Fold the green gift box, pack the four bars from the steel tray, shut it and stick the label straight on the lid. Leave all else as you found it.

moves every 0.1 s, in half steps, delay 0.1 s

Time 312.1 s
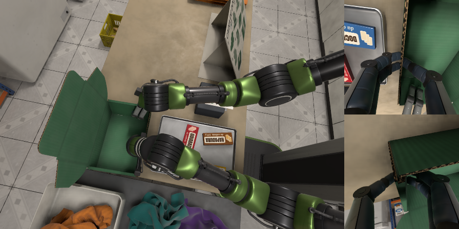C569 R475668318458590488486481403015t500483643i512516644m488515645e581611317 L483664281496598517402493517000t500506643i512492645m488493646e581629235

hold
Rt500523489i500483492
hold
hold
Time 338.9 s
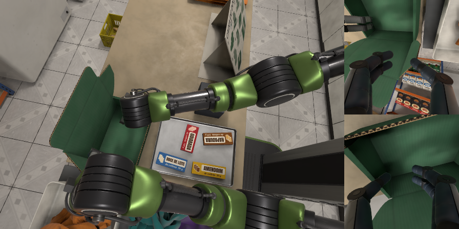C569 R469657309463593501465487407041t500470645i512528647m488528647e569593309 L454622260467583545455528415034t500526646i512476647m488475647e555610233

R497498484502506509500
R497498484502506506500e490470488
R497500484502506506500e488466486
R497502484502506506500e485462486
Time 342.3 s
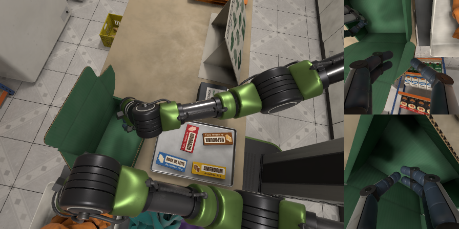C569 R467661302472596497550512414000t500490645i512506647m488505647e575601308 L447626258469586540448520417034t500526645i512476647m488475647e553606233

R501502502512460492500t500502499i500497499m500497499 L494504500497502503500
R501514502510464494500t500511494i500490495m500490495 L497506503497504503500
R503526500509466495500t500519489i500484492m500484492 L500508506496504501500
R503536500509468495500t500527482i500478487m500478487 L502508509496504501500
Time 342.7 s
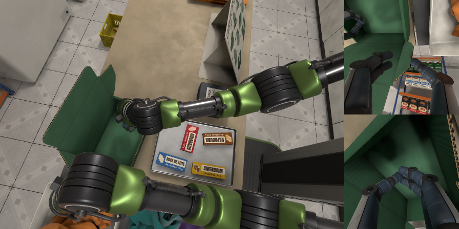C569 R466663302478597498570514430000t500495644i512502645m488502646e576602309 L445627258469587539446518418034t500526645i512476647m488475647e552605233

R503538500509470495500 L505508512496504501500
R503536500509470495500t500523484 L505510512496506501500
R504532499506472495500t500520486 L506510510496506501500
R504528499505480496500m500483489 L507506508
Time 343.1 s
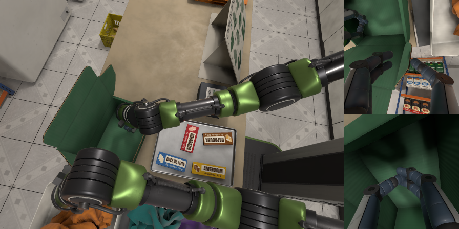C569 R466670302481598499583515446000t500500641i512499644m488499644e575601309 L446629260470588537444515419034t500526645i512476647m488475647e552605234

R504524499
R506520500t500520487 L505498503
R506516500 L505496503
R507516502i500483490 L504498505
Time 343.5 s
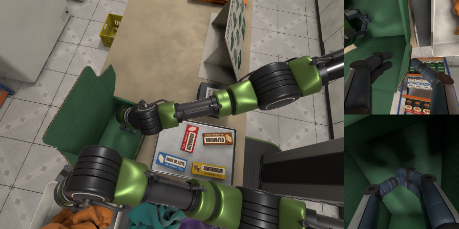C569 R466675302483599500586515452000t500500641i512498643m488498644e573599309 L446630261470588537443514419034t500526645i512476647m488475647e553606235

R507522502
R505528503e480472499 L501502504
R507534502e476462497
Rt500518488e482470497
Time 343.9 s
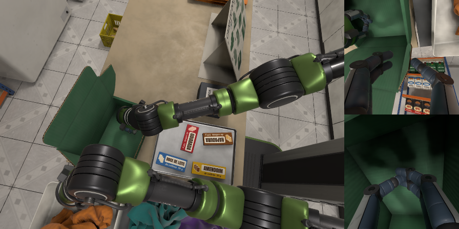C569 R466675302482598500586516452000t500502639i512497642m488498643e571595309 L447629261470588537443514419034t500526645i512476647m488475647e553606235

Rt500517490m500484491 L498502501
Rt500515491i500487493
hold
hold
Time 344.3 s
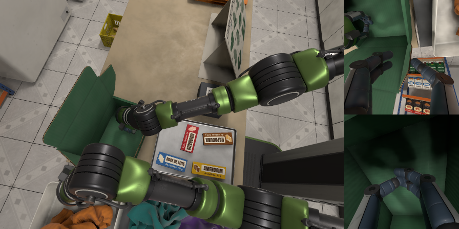C569 R465676302482598500586516452000t500504638i512494641m488496642e568590309 L447629261470588537443514419034t500526645i512476647m488475647e553606235

hold
hold
L496502498
L495504497
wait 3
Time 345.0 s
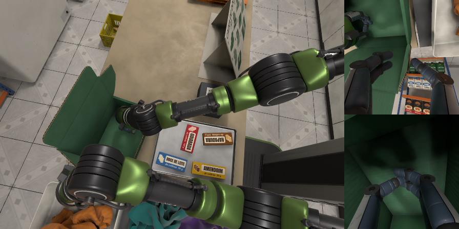C569 R465676302482598500586516452000t500504638i512494641m488496642e568590309 L447630261470588537443514419034t500526645i512476647m488475647e553606235

L484500506503498500500
L473500515507496499500
L483500520509494498500
L504500520509494498500
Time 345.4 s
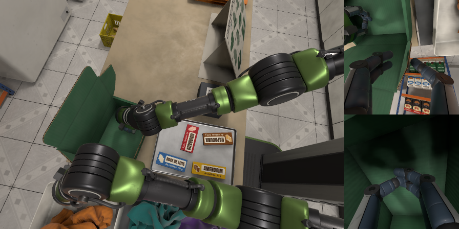C569 R465676302482598500586516452000t500504637i512494641m488496642e568590309 L444630263469587539444516419034t500526645i512476647m488475647e551604235

L523502520509494498500
L528502520510492496500
L524500524510492496500t500499500
L516500528509494495500
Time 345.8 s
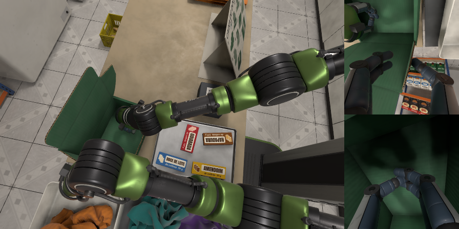C569 R465676302482598500586516452000t500504637i512494641m488496642e568590309 L448630266469585542448522417035t500527645i512476647m488475647e553605236

L512498532509494495500
L505498533509494498500
L500498534t500498500
L493498535
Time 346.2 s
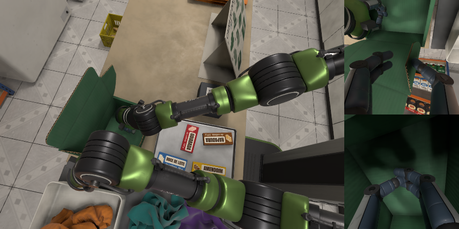C569 R465676302482598500586516452000t500504637i512494641m488496642e568590309 L450629272468583546452527417035t500527646i512476647m488475647e554606238

L487494537502500499500
L483494536
L482492531
L481494527t500497499
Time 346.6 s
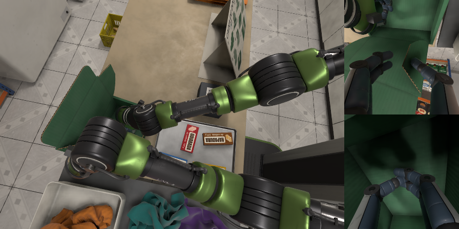C569 R465676302482598500586516452000t500504637i512494641m488496642e568590309 L447628278469583546452528417035t500527646i512476647m488475647e552603241

L477494525
L476496521
L481496514
hold
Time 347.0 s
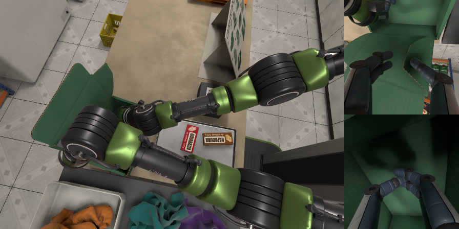C569 R465676302482598500586516452000t500504637i512494641m488496642e568590309 L444627282469583546452528417034t500526645i512476647m488475647e549597243

hold
hold
L511504488
L524508476
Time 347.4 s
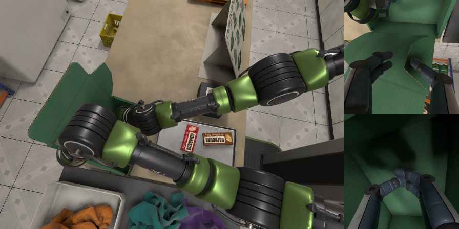C569 R465676302482598500586516452000t500504637i512494641m488496642e568590309 L443627283469583546452528417033t500525645i512476647m488475647e548596244

L529510467
L525510465
L514510464
L504508462t500500501
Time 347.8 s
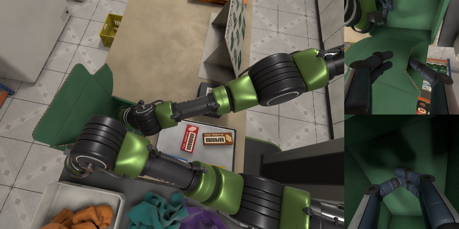C569 R465676302482598500586516452000t500504637i512494641m488496642e568590309 L448628277468583546452528417033t500525645i512476647m488475647e552602241

L496506461
L490502464
L487500469t500501500
L482500470
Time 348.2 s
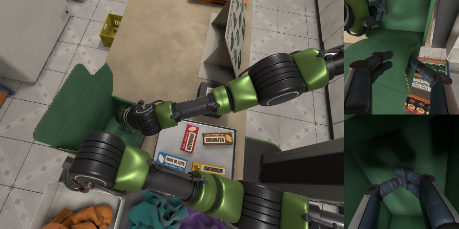C569 R465676302482598500586516452000t500504637i512494641m488495642e568590309 L448629271469583546452528417033t500525646i512476647m488475647e552604238

L481500472
L481502472
hold
L494502490
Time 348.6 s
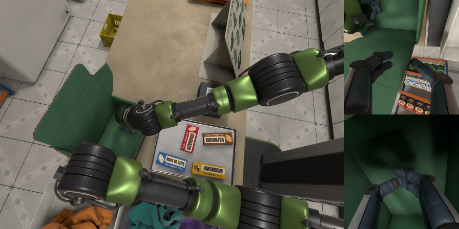C569 R465676302482598500586516452000t500504637i512494641m488495642e568590309 L444629265469583546452528417034t500526646i512476647m488475647e550603235

hold
hold
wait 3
L498504501
hold
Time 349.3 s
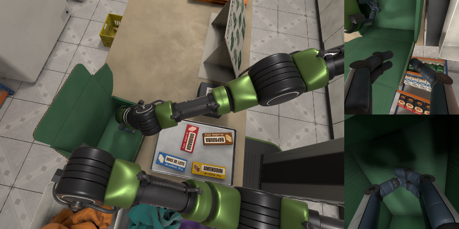C569 R465676302482598500586516452000t500504637i512494641m488495642e568590309 L444629265469583546452528417034t500526646i512476647m488475647e550603235

hold
hold
L508498491
L518496481
L525496473
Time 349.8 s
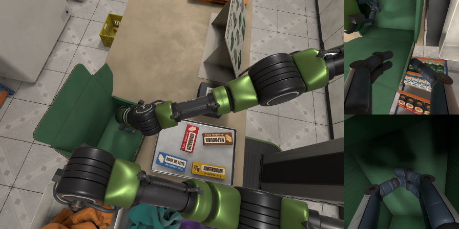C569 R465676302482598500586516452000t500504637i512494641m488495642e568590309 L444629265469583546452528417034t500526646i512476647m488475647e550603234

L522498473
L513500481
hold
hold
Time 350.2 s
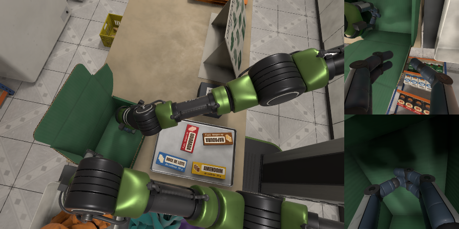C569 R465676302482598500586516452000t500504637i512494641m488495642e568590309 L448628260468583546452528417034t500526646i512476647m488475647e553607232

hold
R512512495t500514492i500489494m500487492 L513502497496508501500t500495500i500504500m500505500
R508494493t500504498i500498499m500496497 L527502495491514502500t500494500i500505500m500506500
R503476492t500485505i500517504m500515503 L539502496489518502500t500494500i500505500m500506500
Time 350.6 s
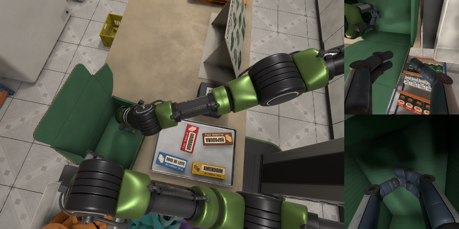C569 R465676302482598500586516452000t500504637i512494641m488495642e568591309 L449628260469583546451528417032t500525646i512476647m488476647e554608232

R500456494t500474507i500522505m500521504 L544498499487520503500t500494500i500505500m500506500
R505430506503502503500t500474507i500529506m500527505 L542502506485524505500t500494500i500505500m500506500
R520414517507506505500t500473508m500525505 L537506513485526505500t500494500i500505500m500506500
R527406522508508506500i500517503 L531512521483528504500t500494500i500505500m500506500
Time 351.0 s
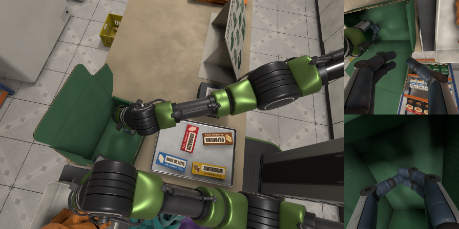C569 R464669301483598500586515451004t500489642i512508644m488511645e573599309 L456629259473586543441520422017t500517646i512483647m488483647e558613232

R528406520508508506500 L528514523483530504500t500494500i500505500m500506500
R524408522510508505500 L527514522483530504500t500494500i500505500m500506500
R519410528510508505500i500501500 L524514522484530506500t500494500i500505500m500506500
R510416545508508503500 L515520527484528506500i500505500m500506500
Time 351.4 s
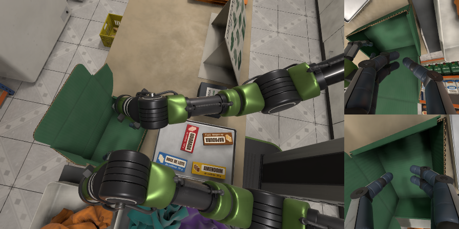C569 R469653305479598506583521448033t500474646i512525647m488524647e580608310 L461631263478590538427511433004t500510646i512488647m488490647e562616233

R501424565507506505500 L508528533484528506500i500505500
R494428579507506505500 L499534538484526503500t500498499i500501500m500502499
R491432584508506503500 L497538539484526503500t500494497i500504498m500505497
R491434584508506503500 L496538538485526505500t500489494i500508496m500509495
